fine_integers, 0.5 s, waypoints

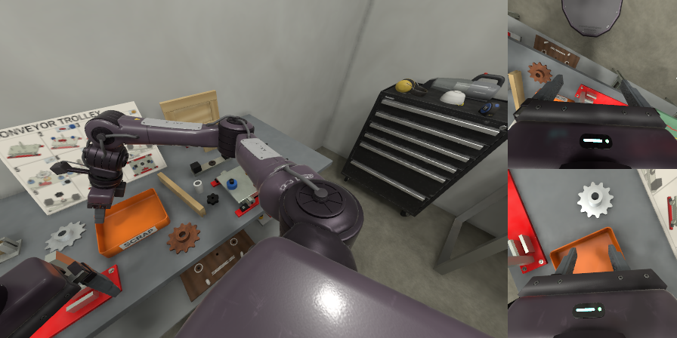R 636 -123 94, 33 37 -87, 74 -67 -1, 60. L 321 29 222, 0 0 -100, 0 100 0, 110. Camera 95 -75 536, 34 -65 -68, -89 -46 0
63633,-12283,9402,-25980,-11543,-6881,5960,32093,2913,22186,2,-31399,-33,11000

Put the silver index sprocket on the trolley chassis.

74541,-2000,8565,-27331,-9227,-7301,5960,32089,2966,22190,1,-31405,-11,11000
